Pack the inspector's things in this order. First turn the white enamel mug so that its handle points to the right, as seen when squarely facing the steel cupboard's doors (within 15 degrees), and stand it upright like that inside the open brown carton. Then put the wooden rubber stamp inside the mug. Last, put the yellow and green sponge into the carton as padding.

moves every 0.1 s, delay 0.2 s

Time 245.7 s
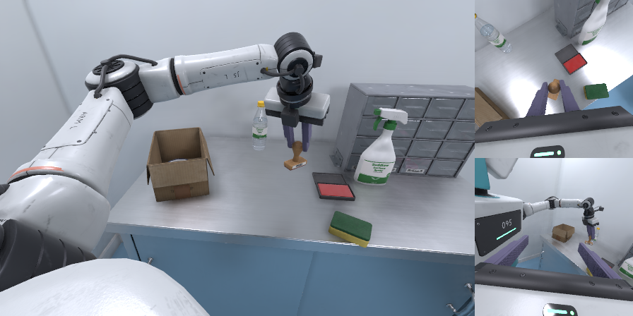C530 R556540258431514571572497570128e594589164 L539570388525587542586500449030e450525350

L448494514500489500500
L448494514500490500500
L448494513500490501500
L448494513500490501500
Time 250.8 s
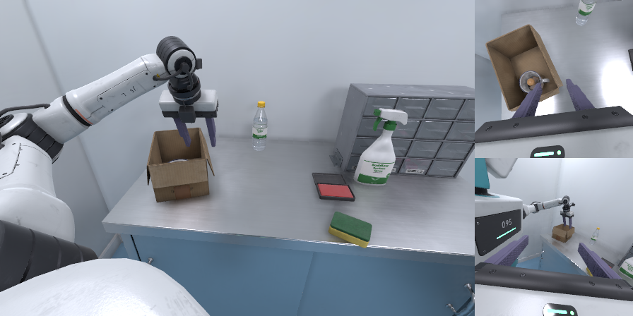C530 R555540258431514571572497570128e593589164 L476575398505591542600498492063e411542337

L547512478499507498507
L546514478499507497500e519488509
L545516478499507497508e519487509
L545516479499507497500
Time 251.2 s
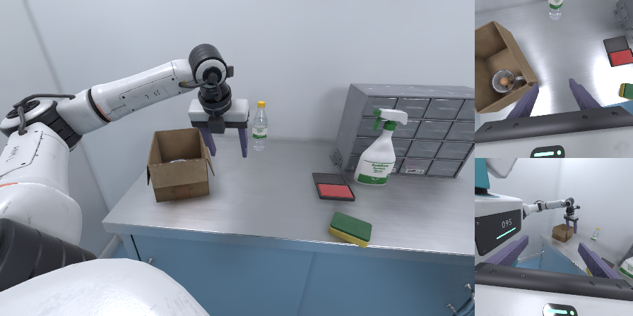C530 R556540258431514571572497570128e593589164 L499579388513591539598494480078e421537343

L545519479498507498507
L545518479499507498500
L545517478499508497507
L545517478499508497500
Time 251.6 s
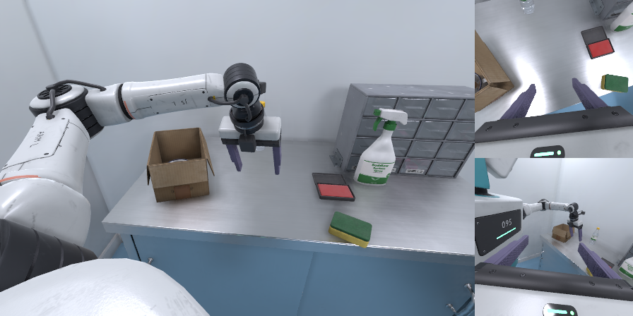C530 R556540258431514571572497569128e593589164 L517586379519591536596491472093e429533347

L545516479499507497507e534494507
L546515479499507498500e536494506
L545514478499507498508e538495504
L546513478499507497500e538497502
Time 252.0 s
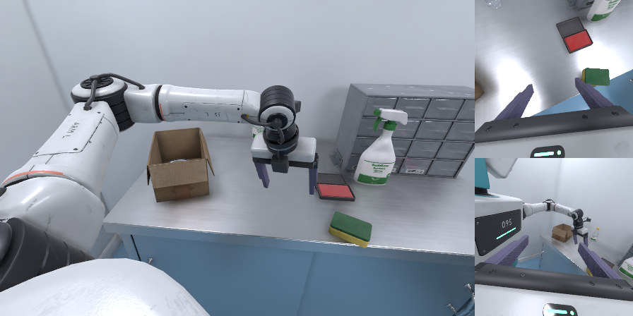C530 R556540258432514571572497569128e593589164 L539595369527591532591487461107e448530351

L546511478499507497507
L545509478499507498500
L543507479499507498504
L536506483499506498500
